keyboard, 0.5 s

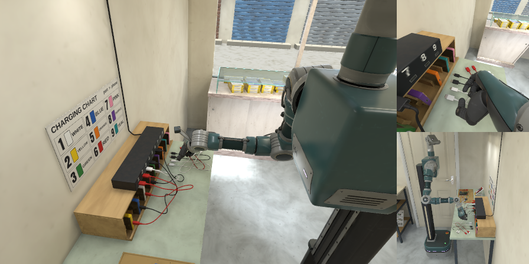R -72 669 820, -52 86 -2, 15 11 98, 7, tips 17 31 106, 18 63 108, 7 43 74, -10 40 66, -22 39 59. Base. Camera 731, 2 54 84, 100 -3 0

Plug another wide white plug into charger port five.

> a15 f38 w5 i5 l1
